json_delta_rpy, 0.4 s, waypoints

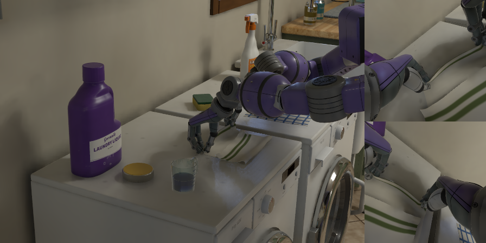R 407 -390 890, 1 -2 -100, 72 -69 2, 0, tips 15 44 124, 22 53 126, 4 51 126, -12 47 122. L 529 -277 865, -1 0 -100, -70 72 1, 4, tips 15 -36 125, 21 -56 125, 4 -54 125, -13 -49 122. Camera 1045 1272 1545, -26 -90 -35, -96 27 1

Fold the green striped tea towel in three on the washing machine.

{"right": {"position": {"x": 0.5, "y": -0.2, "z": -0.2}, "thumb": {"thumb_x": 6.1, "thumb_y": 39.6, "thumb_z": -24.3}, "index": {"index_x": -3.9, "index_y": -28.1, "index_z": -14.8}, "middle": {"middle_x": 1.0, "middle_y": -12.8, "middle_z": -7.5}, "ring": {"ring_x": 0.0, "ring_y": 0.2, "ring_z": -0.1}}, "left": {"position": {"x": -0.4, "y": 1.8, "z": 0.1}, "rotation": {"roll": 0.5, "pitch": 0.3, "yaw": 0.1}, "grip": 0.00, "thumb": {"thumb_x": 0.0, "thumb_y": -9.6, "thumb_z": -0.7}, "index": {"index_x": 0.0, "index_y": 6.9, "index_z": 0.0}, "middle": {"middle_x": 0.0, "middle_y": 7.3, "middle_z": 0.0}, "ring": {"ring_x": 0.0, "ring_y": 2.2, "ring_z": -0.8}}}
